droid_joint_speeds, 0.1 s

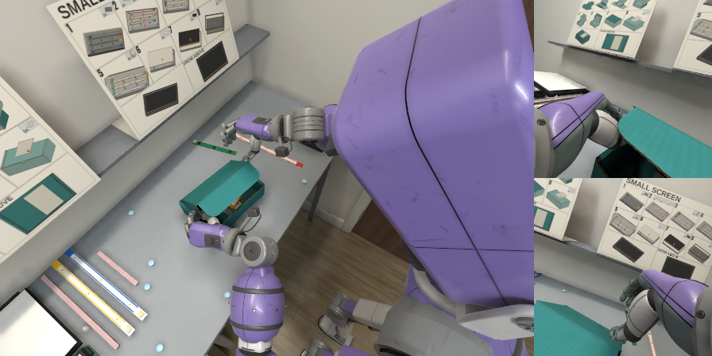R joints 64 46 -34 126 28 -76 60, 548 -145 1055, 36 25 -90, 93 -9 35, 48, tips 15 15 124, 21 78 125, 3 78 126, -13 79 121. L joints 47 19 -52 112 -32 -75 119, 559 28 943, 70 -42 -57, -63 -74 -23, 0, tips 20 -41 124, 22 -60 127, 4 -51 125, -12 -52 121. Torso joints 450. Base. Camera 228 208 1620, 30 -47 -83, -84 -54 0

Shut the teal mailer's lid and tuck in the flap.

[0.54, -0.57, -0.57, -0.26, -0.22, -0.57, -0.46, 0.50, 0.000, 0.000, 0.000, 0.000, 0.000, 0.000, 0.000, 0.000, 0.000, 0.000, 0.000, 0.000, 0.00, 0.00, 0.00, 0.00, 0.00, 0.00, 0.00, 1.00, 0.000, 0.000, 0.000, 0.000, 0.000, 0.000, 0.000, 0.000, 0.000, 0.000, 0.000, 0.000, 0.000, 0.000, 0.000, 0.00]
